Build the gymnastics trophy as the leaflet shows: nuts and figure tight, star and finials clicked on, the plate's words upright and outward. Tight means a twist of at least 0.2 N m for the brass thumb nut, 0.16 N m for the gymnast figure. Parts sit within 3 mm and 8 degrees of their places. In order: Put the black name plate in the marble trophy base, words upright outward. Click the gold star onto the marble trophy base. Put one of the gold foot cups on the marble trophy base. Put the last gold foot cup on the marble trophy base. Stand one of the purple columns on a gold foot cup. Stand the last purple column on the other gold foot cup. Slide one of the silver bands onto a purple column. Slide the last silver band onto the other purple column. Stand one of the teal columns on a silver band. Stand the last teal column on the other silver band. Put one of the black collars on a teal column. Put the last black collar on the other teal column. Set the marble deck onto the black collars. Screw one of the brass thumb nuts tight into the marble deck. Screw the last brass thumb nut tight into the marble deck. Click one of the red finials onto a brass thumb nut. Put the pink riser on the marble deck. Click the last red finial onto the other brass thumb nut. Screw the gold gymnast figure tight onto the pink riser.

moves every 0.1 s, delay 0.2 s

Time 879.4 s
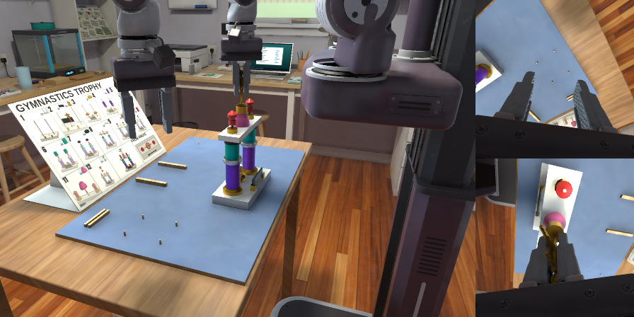C524 R500554465500600500400500498013e538439475 L459557400500600500410500457053e499442399

R501499499501548501500
R501499499501537501500
R501499499501524500540
R501499499501511500540
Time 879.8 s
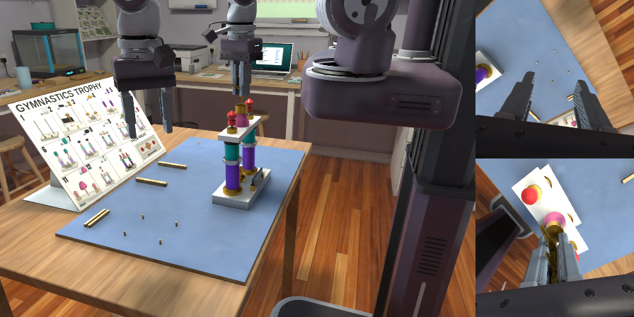C524 R500554465500600499427501569013e538439476 L459557400500600500410500457053e499442399

R501499499501503500540
R501499499500500501540
R501499498500499501540
R501499499501499500540
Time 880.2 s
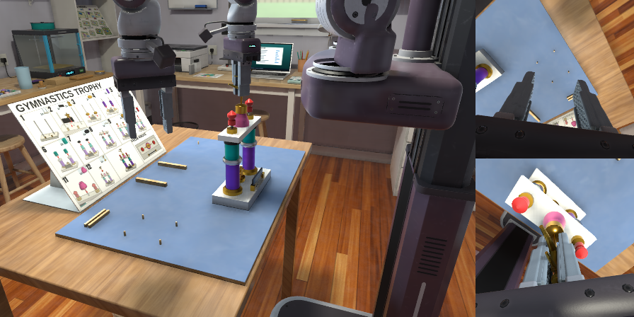C524 R500554465500600500451500587013e538439476 L459557400500600500410500457053e499442399

R501499499501499500540
R501499500500500500540
R501499501500500500530
hold
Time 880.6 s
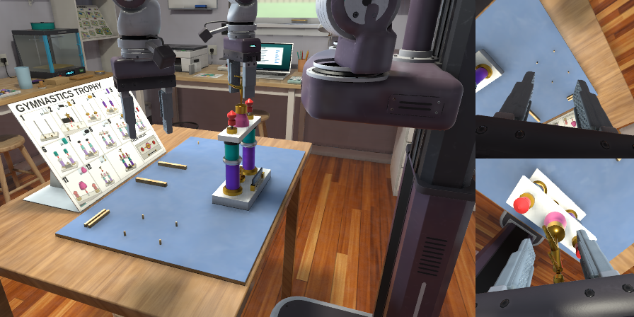C524 R500554464500600500450500587064e538439475 L459557400500600500410500457053e499442398

R501500501500494500500
R501499500500483500500
R502499500500470500500
R502499500500457500500
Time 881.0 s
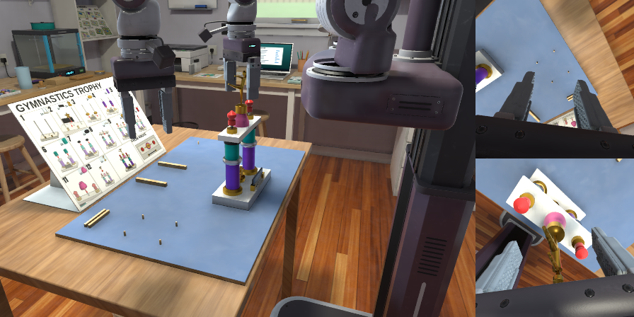C524 R500554464500600500449500586094e538439475 L459557400500600500410500457053e499442398

R502499501500450500500
R501499501499447500500
R501499500499446500500
R502500500500446500500
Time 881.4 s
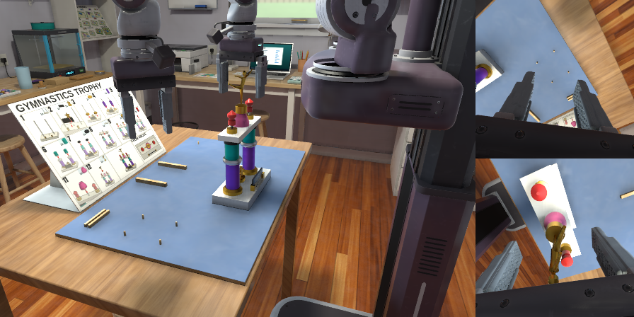C524 R500554464500600501410500543094e538439475 L459557400500600500410500457053e499442399

R502500500500447500500
R501500501500447500500
R501499501500447500500
R501499501500447500500
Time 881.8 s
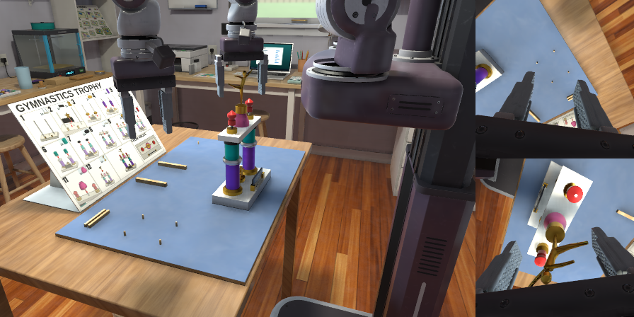C524 R500554464500600500403500476094e538439475 L459557400500600500410500457053e499442399

R502499500500446500500
R502499500500446500500
R502499500500447500500
R501500501500447500500
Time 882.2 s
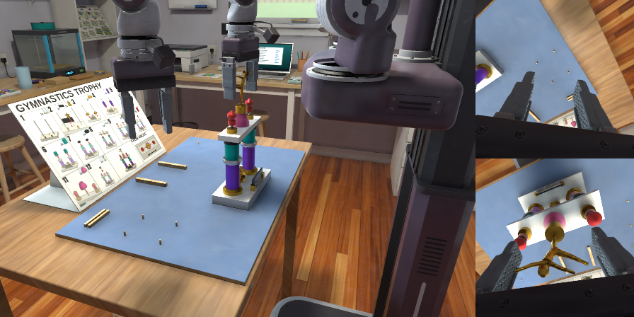C524 R500554464500600500448500414094e538439475 L459557400500600500410500457053e499442399

R501500501500452500500
R501499501500463500500
R502499501500477500500
R502499500500490500500
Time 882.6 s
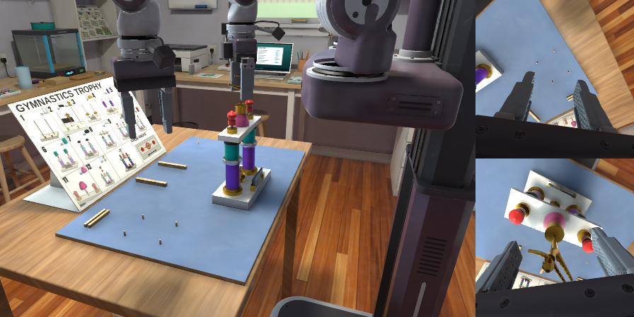C524 R500554465500600500531500405094e538439475 L459557400500600500410500457053e499442399

hold
hold
R501500501500500500460
R501500501500500500460
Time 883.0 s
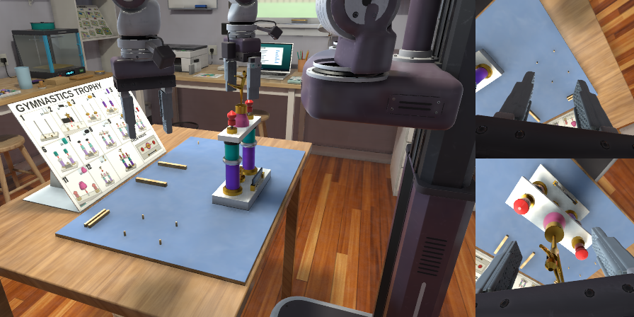C524 R500554464500600500550500414094e538439475 L459557400500600500410500457053e499442399

R501499501500500500460
R501499500500500500460
R501499500500500500460
R502499500500500500479
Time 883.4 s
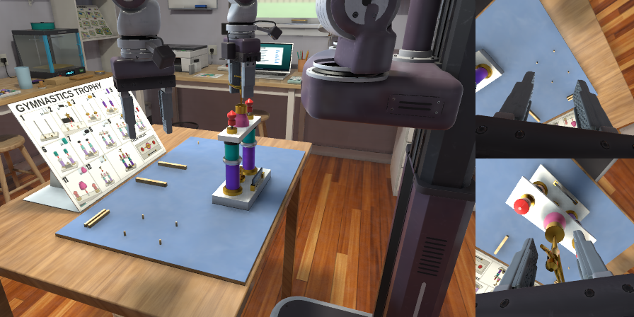C524 R500554465500600500550500414049e538439475 L459557400500600500410500457053e499442399

hold
hold
R502499500500506501500
R501499500500517501500
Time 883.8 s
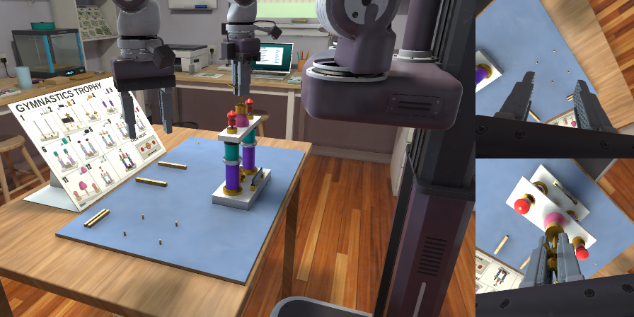C524 R500554465500600500550500414013e538439475 L458557400500600500410500457053e499442399

R501499500500530500500
R502499500500543500500
R502500500500551500500
R502500500500553500500
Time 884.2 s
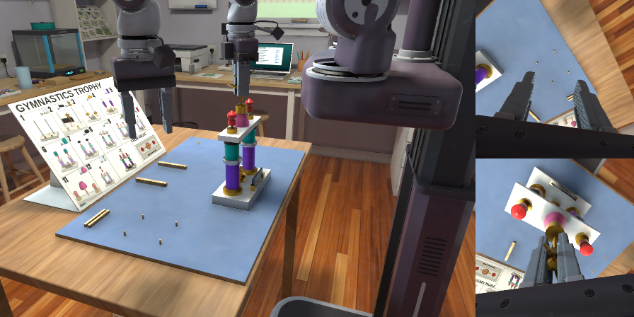C524 R500554465500600500529500404013e538439475 L459557400500600500410500457053e499442399

R502500499500553500500
R501500499500554500500
R501500499500554500500
R501500499500554500500
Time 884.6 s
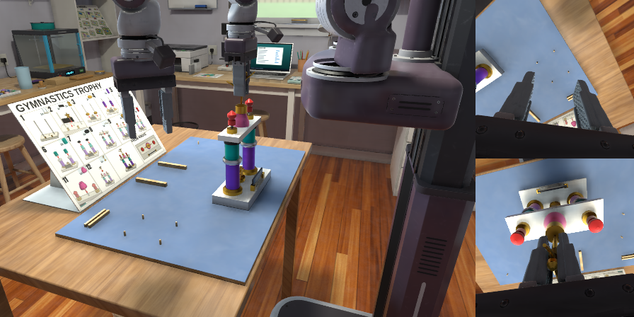C524 R500554465500600500464500407013e538439475 L459557400500600500410500457053e499442398

R501500500500553500500
R501499500501553500500
R501500500501554500500
R501500500500554500500
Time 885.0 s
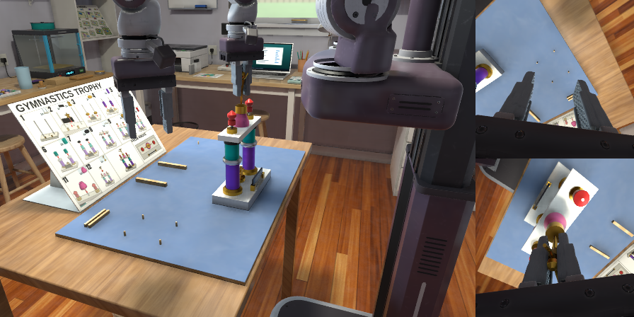C524 R500554464500600500405500469013e538439475 L459557400500600500410500457053e499442399

R501500500500553501500
R501500500500553501500
R501500501500548500500
R501500501500538500500
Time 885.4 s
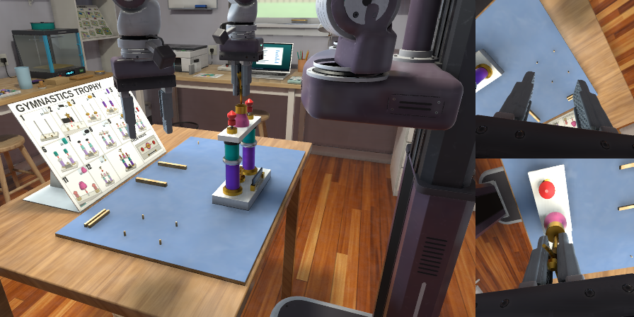C524 R500554464500600500411500545013e538439475 L459557400500600500410500457053e499442399

R501500501500524500500
R501500501500511500500
hold
hold
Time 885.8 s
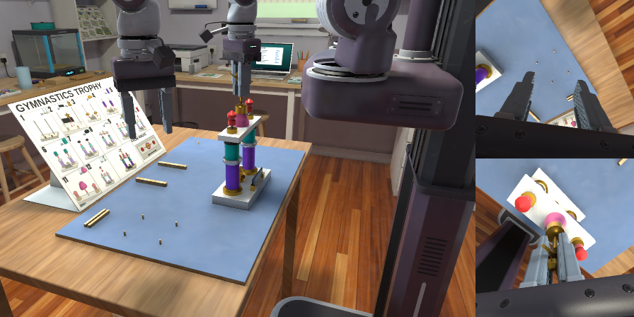C524 R500554464500600500446500584013e538439475 L459557400500600500410500457053e499442398

R502500501500500500540
R502500501500500500540
R501499500500500500540
R501499500500500500540
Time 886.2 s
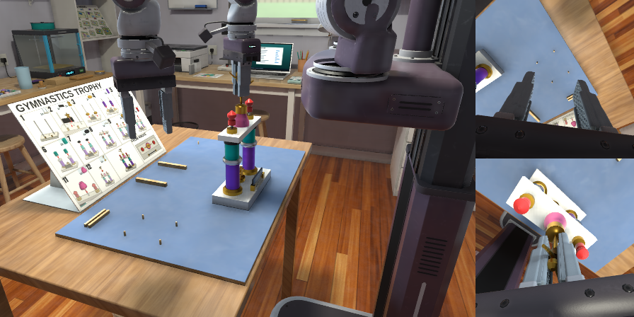C524 R500554464500600500450500587024e538439475 L459557400500600500410500457053e499442399

R501499500500500500530
hold
R501499501500498501500
R501499501500489501500
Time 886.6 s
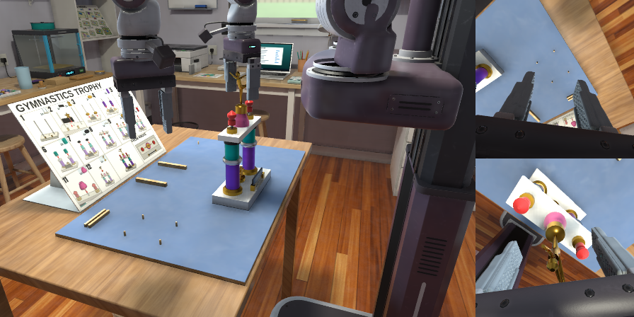C524 R500554464500600500450500587094e538439475 L459557400500600500410500457053e499442399

R502499500500477500500
R502499500500463500500
R502500500500452500500
R501500501500447500500
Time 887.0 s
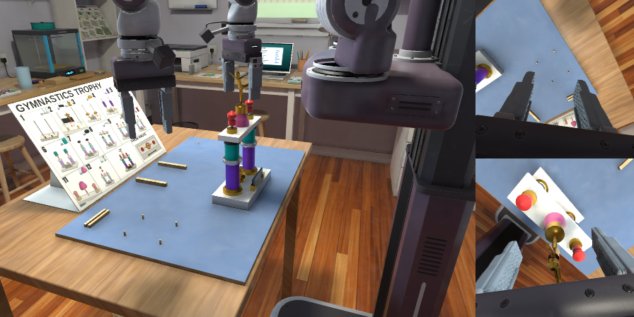C524 R500554464500600500437500577094e538439475 L459557400500600500410500457053e499442399

R501499501500447500500
R501499501500447500500
R502499501500447500500
R502499500500447499500
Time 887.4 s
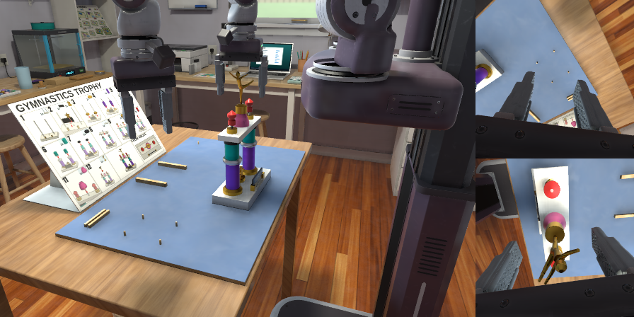C524 R500554464500600500403500524094e538439475 L459557400500600500410500457053e499442399

R501499500500446499500
R501499500500446500500
R501499501500447500500
R502499501500447500500
